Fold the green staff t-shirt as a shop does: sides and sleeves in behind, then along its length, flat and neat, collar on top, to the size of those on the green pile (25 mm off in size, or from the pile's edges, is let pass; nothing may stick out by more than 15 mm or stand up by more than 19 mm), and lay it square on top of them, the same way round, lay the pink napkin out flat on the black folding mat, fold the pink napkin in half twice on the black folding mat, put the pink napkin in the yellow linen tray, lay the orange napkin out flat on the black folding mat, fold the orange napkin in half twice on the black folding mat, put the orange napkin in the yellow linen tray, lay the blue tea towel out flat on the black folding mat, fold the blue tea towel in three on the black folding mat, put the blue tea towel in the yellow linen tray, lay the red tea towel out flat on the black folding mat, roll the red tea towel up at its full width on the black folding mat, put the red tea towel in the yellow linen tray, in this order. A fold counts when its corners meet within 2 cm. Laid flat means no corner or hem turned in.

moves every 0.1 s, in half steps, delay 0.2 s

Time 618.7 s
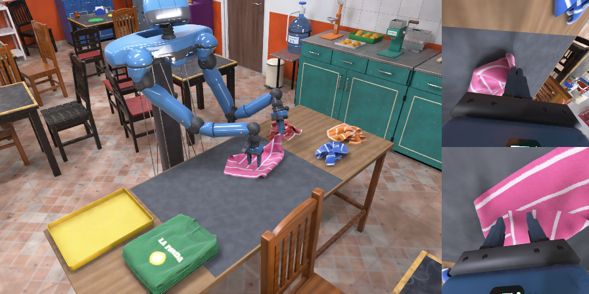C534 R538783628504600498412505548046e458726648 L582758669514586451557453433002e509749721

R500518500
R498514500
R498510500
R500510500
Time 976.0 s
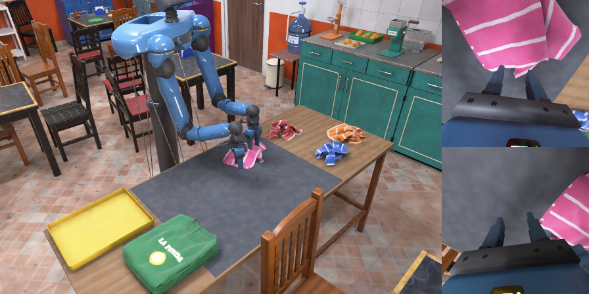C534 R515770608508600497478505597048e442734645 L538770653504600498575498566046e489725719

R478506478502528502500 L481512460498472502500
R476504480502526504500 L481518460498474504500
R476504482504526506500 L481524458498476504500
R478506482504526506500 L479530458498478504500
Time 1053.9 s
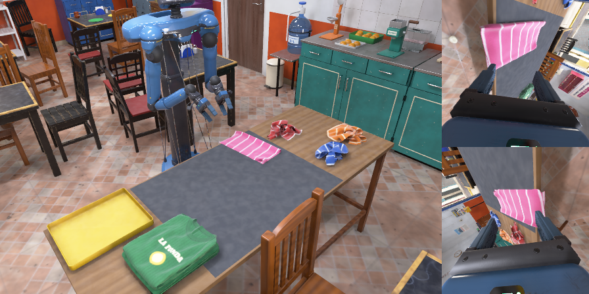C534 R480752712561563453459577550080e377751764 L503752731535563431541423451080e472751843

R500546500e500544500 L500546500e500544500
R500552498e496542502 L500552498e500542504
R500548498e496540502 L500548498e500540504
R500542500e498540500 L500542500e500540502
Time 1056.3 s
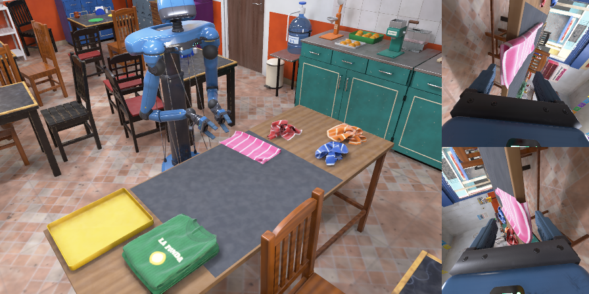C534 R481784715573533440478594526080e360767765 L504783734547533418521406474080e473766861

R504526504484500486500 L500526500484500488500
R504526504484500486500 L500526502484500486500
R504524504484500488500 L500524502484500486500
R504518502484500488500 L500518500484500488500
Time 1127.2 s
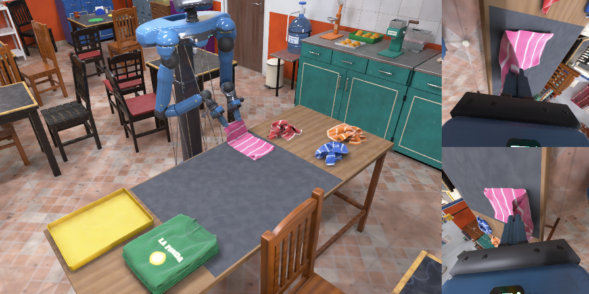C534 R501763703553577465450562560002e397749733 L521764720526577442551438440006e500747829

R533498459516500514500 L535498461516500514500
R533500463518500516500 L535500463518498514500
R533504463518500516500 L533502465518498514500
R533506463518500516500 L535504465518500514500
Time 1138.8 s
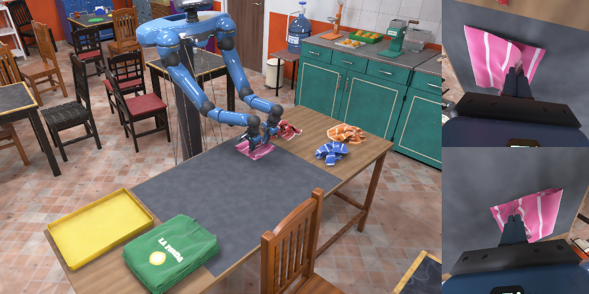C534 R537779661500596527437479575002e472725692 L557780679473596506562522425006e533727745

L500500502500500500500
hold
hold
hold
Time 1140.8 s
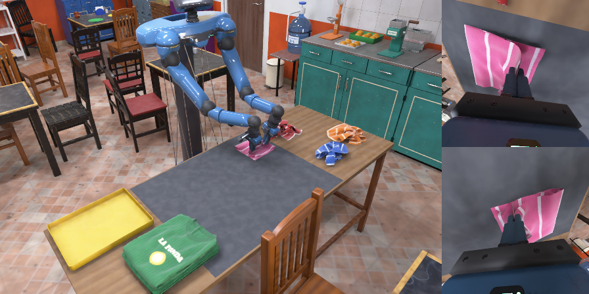C534 R537779661499596528437478575002e473724691 L558780678473596506563523425006e534726744

hold
hold
hold
hold
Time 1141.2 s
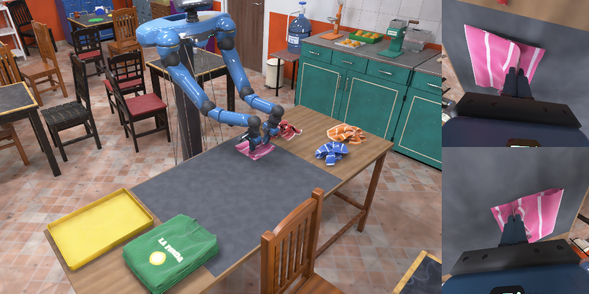C534 R537779661499596528437478575002e473724691 L558780678473596506563523425006e534726744

hold
hold
hold
hold
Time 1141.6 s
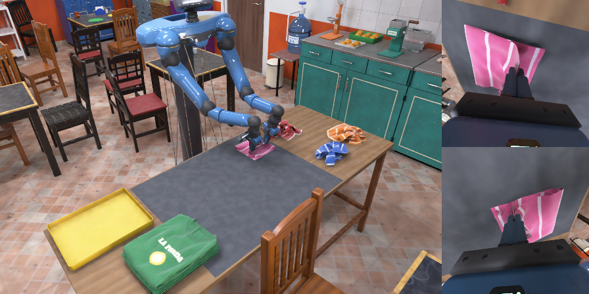C534 R537779661499596528437478575002e473724691 L558780678473596506563522425006e534727744

hold
hold
hold
hold
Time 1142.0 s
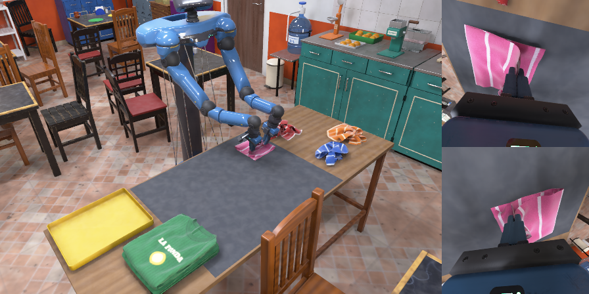C534 R537779661499596528437478575002e473724691 L558780678473596506563522425006e534727744

hold
hold
hold
hold
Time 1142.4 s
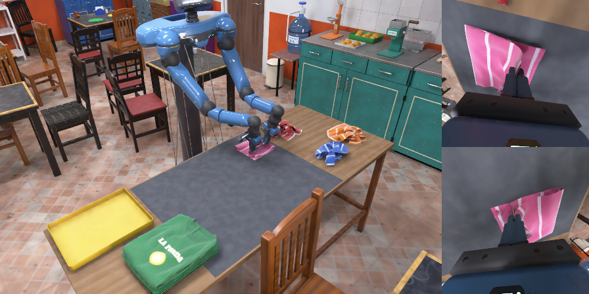C534 R537779661499596528437478575002e473724691 L558780678472596506563523426006e534726744

hold
hold
hold
hold
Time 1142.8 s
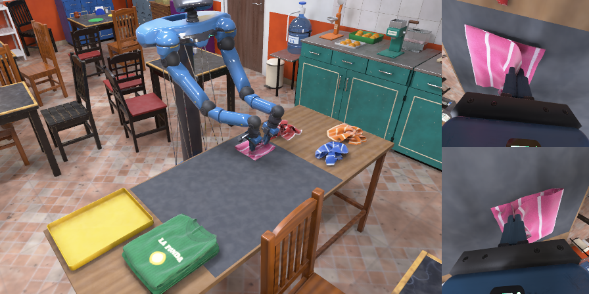C534 R537779661499596528437478575002e473724691 L558780678473596506563523425006e534726744

hold
hold
hold
hold
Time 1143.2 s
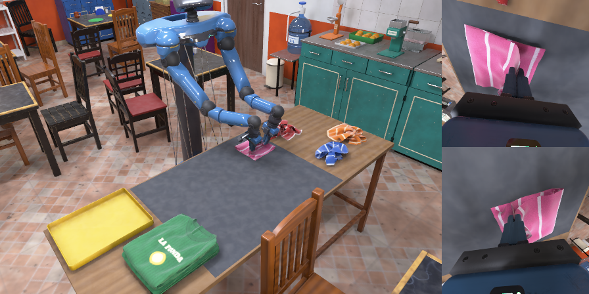C534 R537779661499596528437478575002e473724691 L558780678473596506563522425006e534726744

hold
hold
hold
hold
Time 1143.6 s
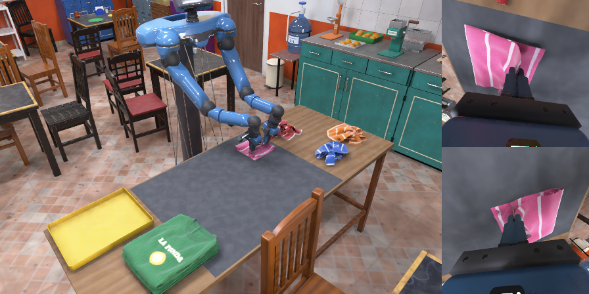C534 R537779661499596528437478575002e473724691 L558780678473596506563522425006e534727744

hold
hold
hold
hold
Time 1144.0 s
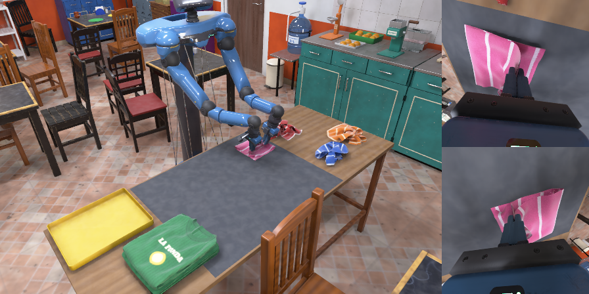C534 R537779661499596528437478575002e473724691 L558780678473596506563522425006e534727744

hold
hold
hold
hold
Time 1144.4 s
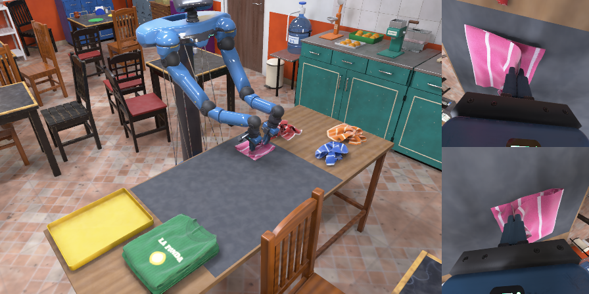C534 R537779661499596528437478575002e473724691 L558780678473596506563523425006e534726744

hold
hold
hold
hold
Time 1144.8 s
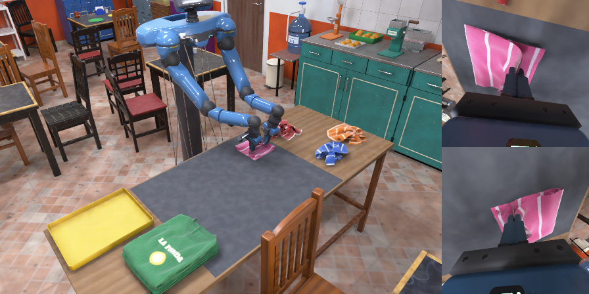C534 R537779661499596528437478575002e473724691 L558780678473596506563523425006e534726744

hold
hold
hold
hold
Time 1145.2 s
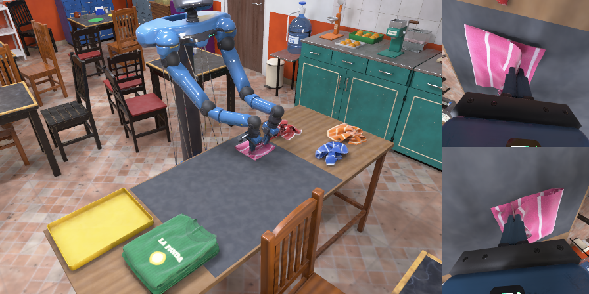C534 R537779661499596528437478575002e473724691 L558780678473596506563522425006e534727744

hold
hold
hold
hold
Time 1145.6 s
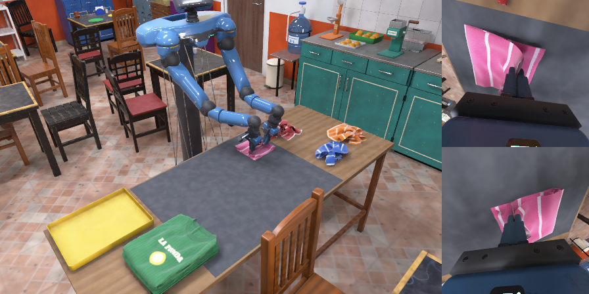C534 R537779661499596528437478575002e473724691 L558780678473596506563522425006e534727744

hold
hold
hold
hold
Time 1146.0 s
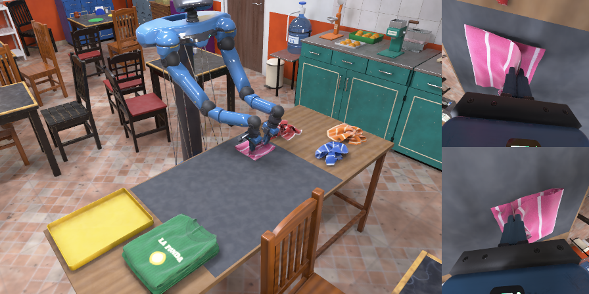C534 R537779661499596528437478575002e473724691 L558780678473596506563522425006e534726744

hold
hold
hold
hold
hold
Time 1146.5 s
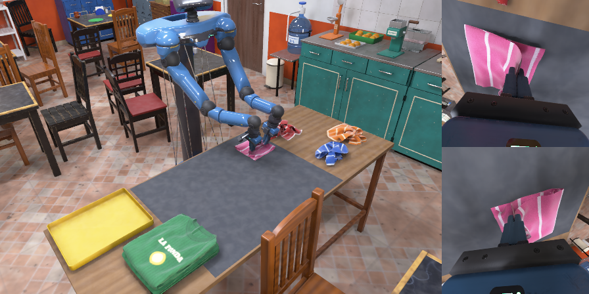C534 R537779661499596528437478575002e473724691 L558780678473596506563522425006e534727744

hold
hold
hold
hold
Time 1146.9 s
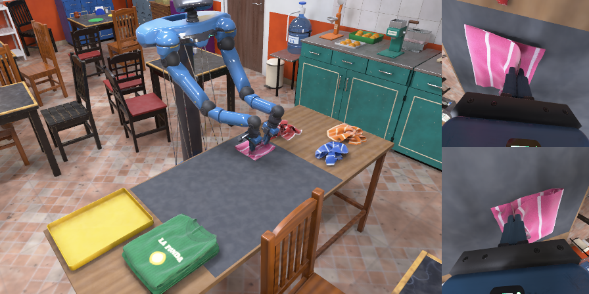C534 R537779661499596528437478575002e473724691 L558780678473596506563522425006e534727744

hold
hold
hold
hold
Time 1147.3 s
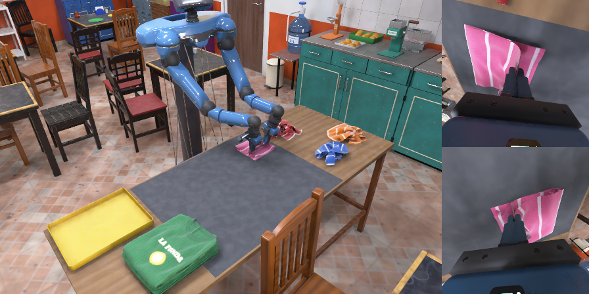C534 R537779661499596528437478575002e473724691 L558780678473596506563522425006e534727744

hold
hold
hold
hold
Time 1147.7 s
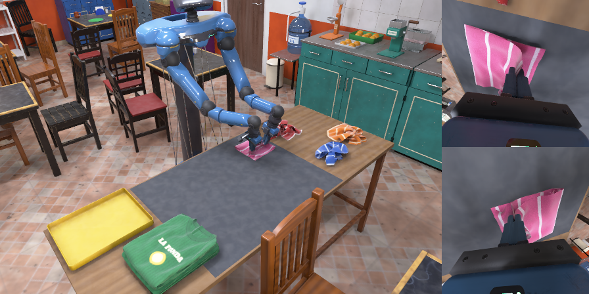C534 R537779661499596528437478575002e473724691 L558780678473596506563522425006e534727744

hold
hold
hold
hold
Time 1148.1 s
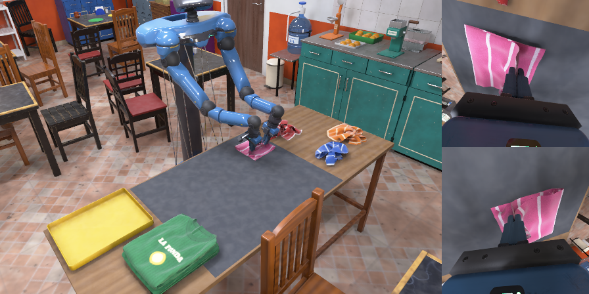C534 R537779661499596528437478575002e473724691 L558780678473596506563523425006e534726744

hold
hold
hold
R500500498500500500514 L502498498500500500514
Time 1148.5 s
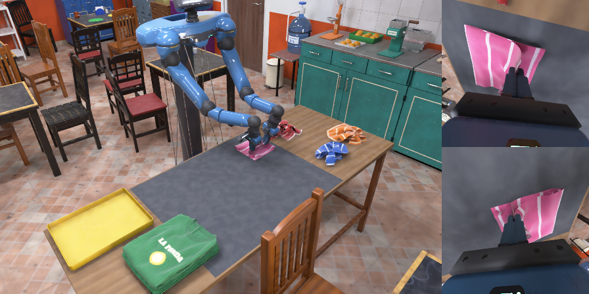C534 R537779661499596528437478575002e473724691 L558780678473596506563522425006e534727744

R502500498500500500530 L502498498500500500526
R504500496 L504500496
R506500494500500500540 L506502492500500500540
R510502488500500500540 L508502486500500500534
R512504484500500500531 L512504484
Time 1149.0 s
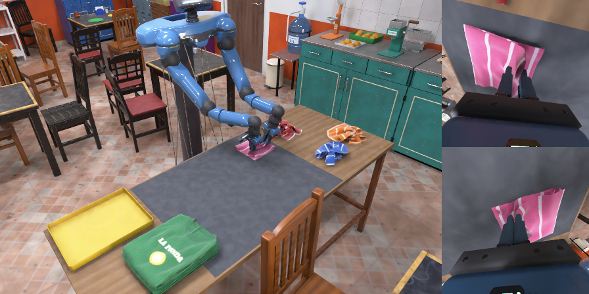C534 R538779660499596528437477575012e473723691 L558780678473596506563523425025e534726743

R514500480 L516500482
R516496480 L518494482
R514490484 L514490484
R510486488 L510490488498500498500
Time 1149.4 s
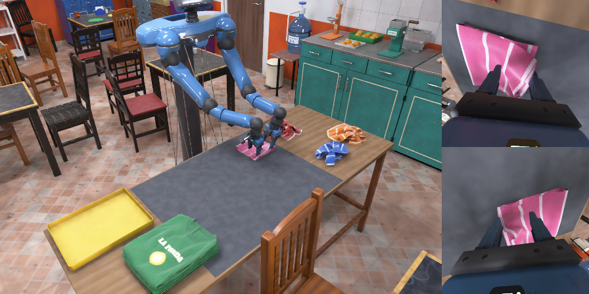C534 R540780657499596528437477575058e477718688 L561781674472596506563523426059e537721740

R506482492494500494500 L506484492494500494500
R502476498488500490500 L502476496488500490500
R498470504486500488500 L498470502486500488500
R496464506486500488500 L498464506486500488500
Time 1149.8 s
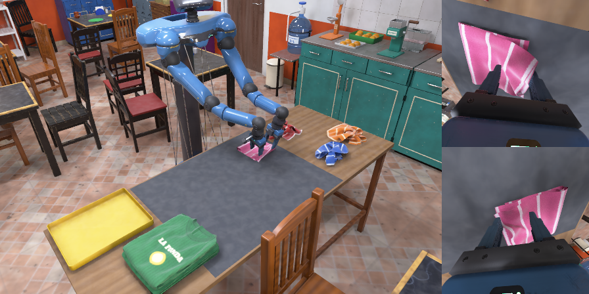C534 R543777654500596527437480575058e478714686 L564778671474597504563520425059e538718738

R488460508482500486500 L498458512482500486500
R478456508480500484500 L496454522480500484500
R464452509480500482500 L493450536478500482500
R458452511478500482500 L493450544478500482500
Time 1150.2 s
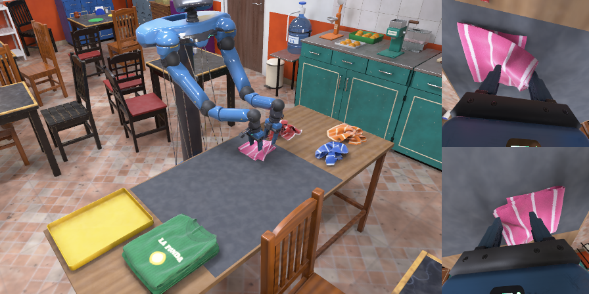C534 R542769655510598515436495576058e472725692 L563770672484598493564505424059e533727745

R462462509478500482500 L495460536478500482500
R474472506480500484500 L498472524480500484500
R488486500488500490500 L500488512488500490500
L502498502
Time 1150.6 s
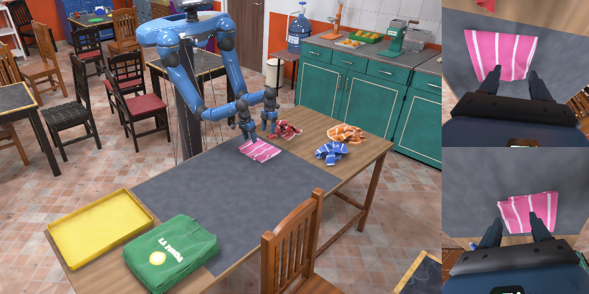C534 R534759657524597498437517575058e461736700 L562760680498597475563482425059e527738757

hold
R500500500
hold
R498500504500500502481 L496500504502500500480
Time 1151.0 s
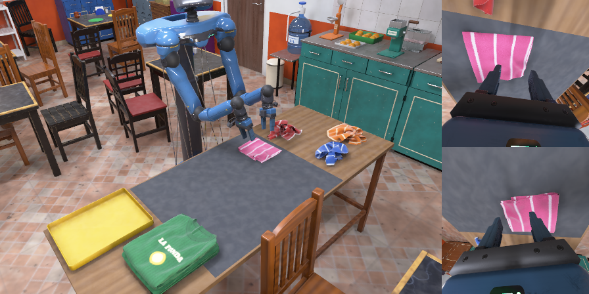C534 R532758657529596493438524574058e458739702 L562758682502595470563475426059e525740760

R494512522502500506500 L486510516508500502500
R489526542506500512462 L473526532512500504461
R485544564508502514500 L459542547514498506500
R483554578508502514460 L449554557516498506464
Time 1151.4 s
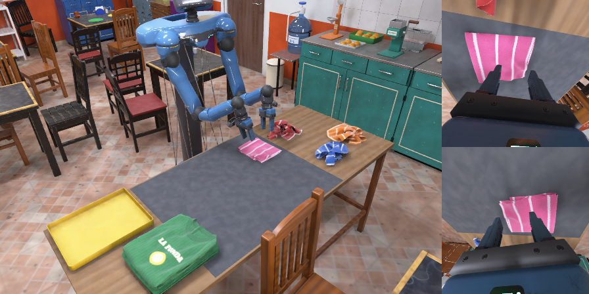C534 R532759659527596494437522575058e458739703 L561759683502596473563478425050e525740760

R479556576508500514460 L451560553516500504500
R479554560508500514468 L461558543514500504500
R483552536508500510500 L476552526512500506500
R490548516508500508500 L488546512510500506500
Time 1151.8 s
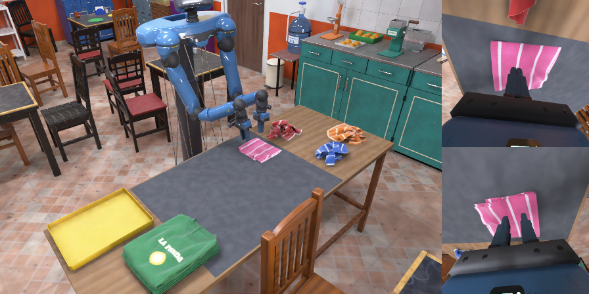C534 R528770674516599499436511576018e454743710 L551770694498599484564489424000e518745768

R494542506508500506500 L494542506508500506500
R494536504506500504500 L494536504506500506500
R496528504504500504500 L496526504504500504500
R500522504 L498520502
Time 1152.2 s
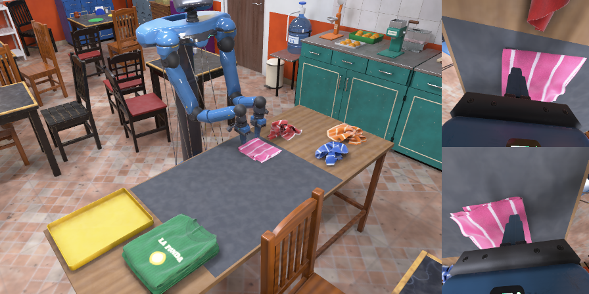C534 R526780679509599505436502576000e452744712 L548781698494599492564498424000e516746771

R502516502 L500518500
R500514502 L500516500
R500510502 L500512500
R500506502 L500506500
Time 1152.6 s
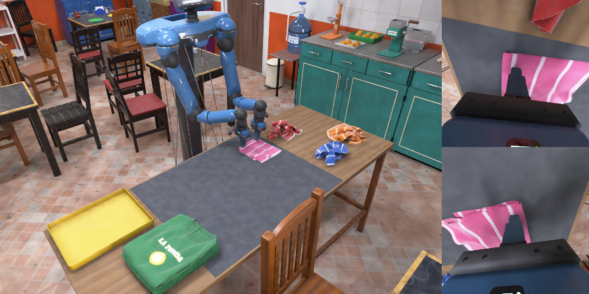C534 R525786680507599507436499577000e452744713 L547787699492599494564500424000e516747772

R498502502 L500502504
R494500504 L498500506
R492500508 L494500508
R492500510 L492500508
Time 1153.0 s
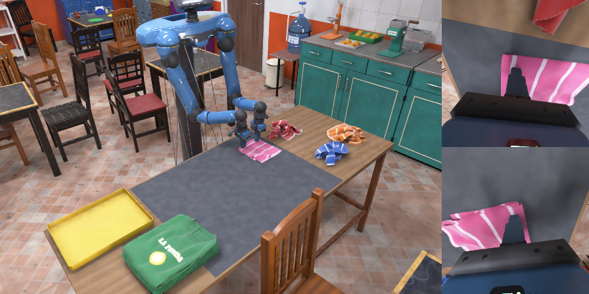C534 R525788680508599507436500577000e451744713 L547789699492599494564500424000e516747772

R492500510 L492500510
R492500510 L492498510
R494498510 L494498508
R496498506 L494498506
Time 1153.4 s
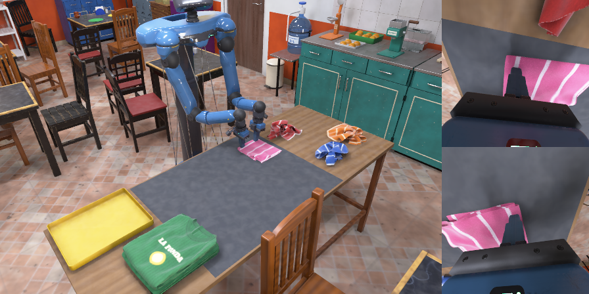C534 R524788682508599507436500577000e449745714 L546789701492599494564500424000e515748774

R498500502
hold
hold
hold
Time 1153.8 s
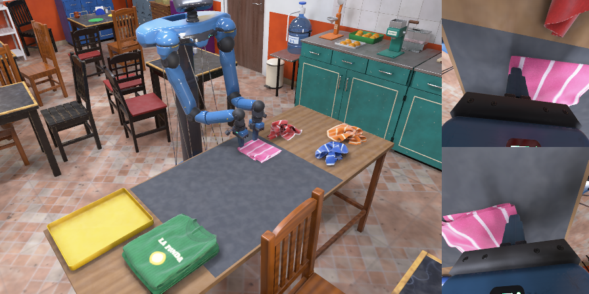C534 R522788684508599507436500576000e448746715 L545788702492599494564500423000e514748775

L500500500
L500500498
R502500498 L502502498
hold
L500500500
hold
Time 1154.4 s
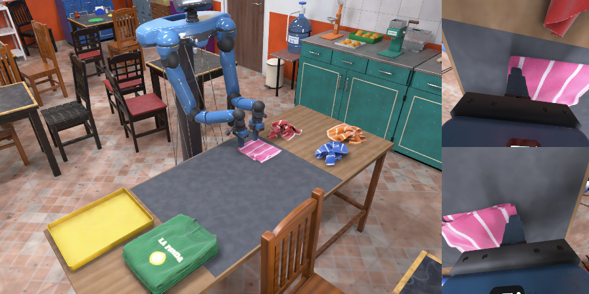C534 R523788683508599507436500577000e448746715 L545789702492599494564500424000e514748775

hold
R498488500498500498500 L500488500500500498514
R496476498 L502478498502500498520
R492468498496500496500 L504472496504500496500
R488462496496500496514 L506470492504500496539
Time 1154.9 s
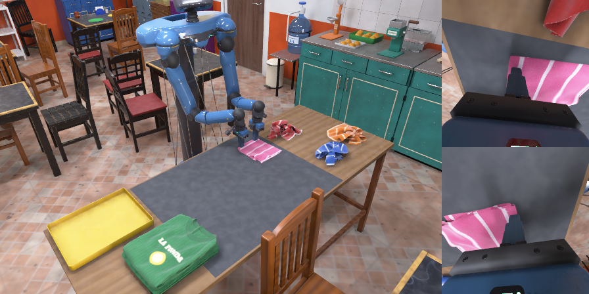C534 R523787683508599506436500577000e448746715 L545788702493600494564500424000e514748775

R478460488492500492510 L506474480502500496500
R466460475488500488520 L509482464502500496540
R449460463486500486500 L511488444504500498526
R433460453486500486530 L513490430504500498531
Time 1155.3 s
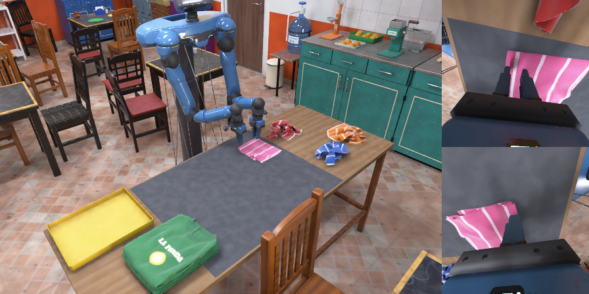C534 R520779682512599502436506576000e446747716 L546782699496600496564500424031e516746771

R425464447486500486500 L513490426502500496500
R421466445486500486515 L511492428502500496523
R427472449486500486500 L507496442502500496500
R433478455486500486510 L505498460502500496500
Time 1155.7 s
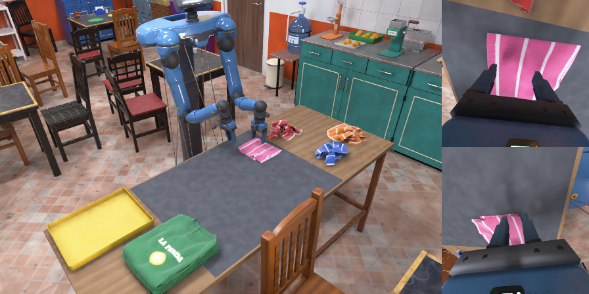C534 R506770672524597492437522575030e435750719 L549780685498600499564500423076e520740757

R439482463488500490500 L502504478
R442486469488500492510 L500512492
R446490471490500494500 L500522498
R448492475492500494510 L500530498
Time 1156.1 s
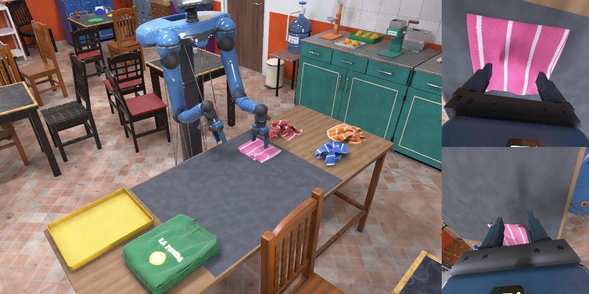C534 R491765662534593483440535572050e425751723 L550780675500600501564501424094e522734749

R452492477490500494500 L500534498
R458494479490500494510 L500534498
R470494484492500494500 L500528500
R482494490492500494500 L498520502
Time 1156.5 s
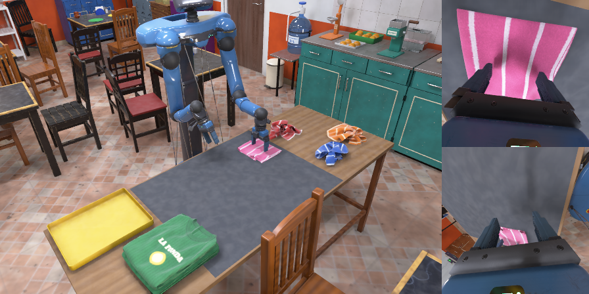C534 R479762656539589476442544569070e420752728 L550786675500600501564501424094e521735749

R492496496494502496500 L500510502
R496500500 L500502500
R500500500500500500500 L496502498500492500500
L492502496500486500500
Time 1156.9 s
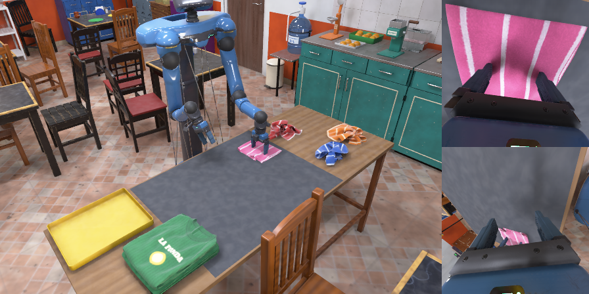C534 R474761654542586471444550567080e418752732 L550790675500600500564500424094e521735749

L488502494500484500500
L482502492500484500500
L478502490500482500500
L480502488500482500500
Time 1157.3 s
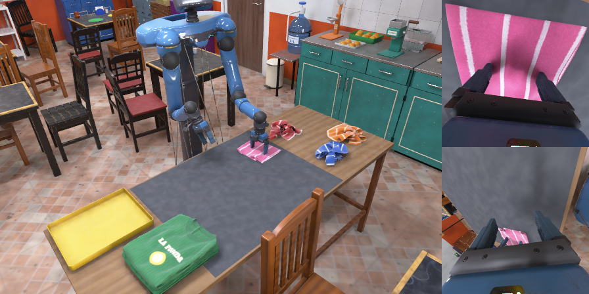C534 R474761654542586471444550567080e418752732 L548790674500600500571500429094e521735749

L482502488500482500500
L482500490500482502500
L484502494500478502500
R500500500 L486502496500474500500
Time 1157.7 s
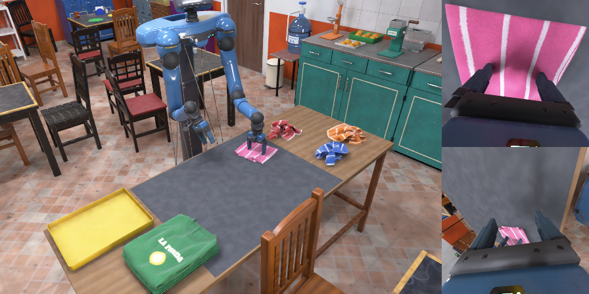C534 R474761654542586471444550567080e418752732 L544790672501600500580499439094e519734748

L486502496500472500500
L486504496500470500500
L486504498502470500500
L486504498502470500500
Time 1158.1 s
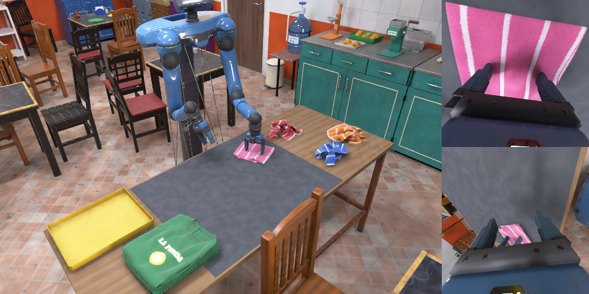C534 R474761654542586471444550567080e418752732 L541790670500600500589499455094e518734747

L486504498500470500500
L486502498500472502500
L488502500500472502500
L490502500500470500500
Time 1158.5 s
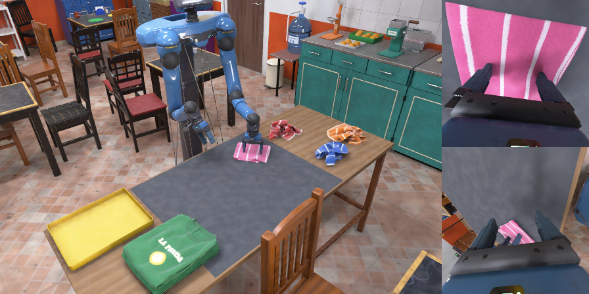C534 R474761654542586471444550567080e418752732 L538790669501600500597499477094e517734746

L490502500500470500500
L490502500500470500500
L494502500500470500500
L496502500500472502500
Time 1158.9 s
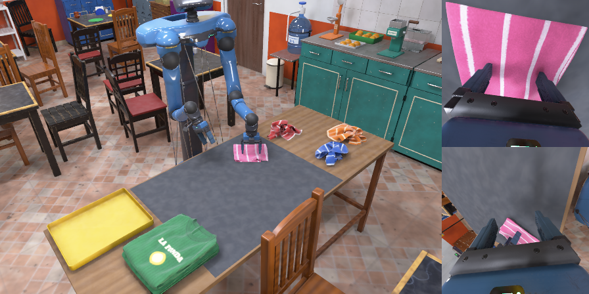C534 R474761654542586471444550567080e418752732 L536790669500600500600500499094e516734746

L498502500500484502500
R500500500
hold
hold
